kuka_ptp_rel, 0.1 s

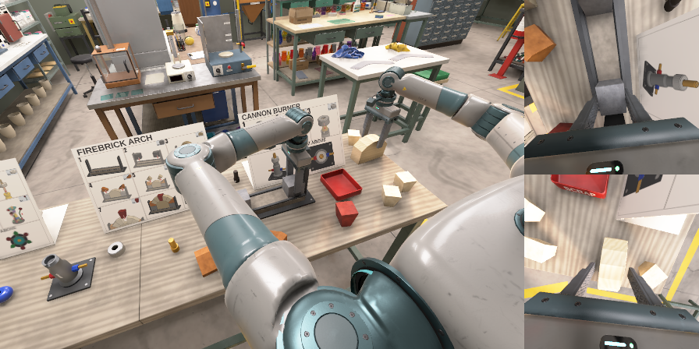R joints 70 54 -61 85 -103 101 -63, 650 -444 95, -1 0 -100, 100 0 -1, 78. L joints 84 13 -90 94 83 -89 -14, 585 -25 69, 1 0 -100, 100 -8 1, 56. Torso joints 729. Base. Camera 51 313 693, 68 -28 -68, -41 -91 -4

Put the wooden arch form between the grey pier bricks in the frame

R: PTP_REL {A1 -0.13, A2 0.06, A3 -0.03, A4 0.16, A5 -0.15, A6 -0.21, A7 0.08}
L: GRIP(45.7)
